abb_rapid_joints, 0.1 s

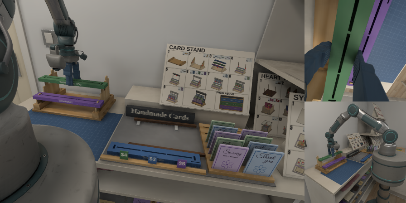R joints 3 51 83 2 50 -72, 652 -22 148, -8 3 -100, -92 37 8, 51. Torso joints 359. Base. Camera -216 -193 478, 86 -25 -45, -24 -97 8
MoveAbsJ [2.5,50.9,83.1,1.8,50.2,-71.9], vmax, fine, tool0;
g_MoveTo 51.2;
Set_torso [358.8];
Set_base [0.0,0.0,0.0];

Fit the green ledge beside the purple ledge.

MoveAbsJ [2.6,51.1,83.2,1.8,49.8,-71.9], vmax, fine, tool0;
g_MoveTo 40.4;
Set_base [0.0,-0.1,0.0];
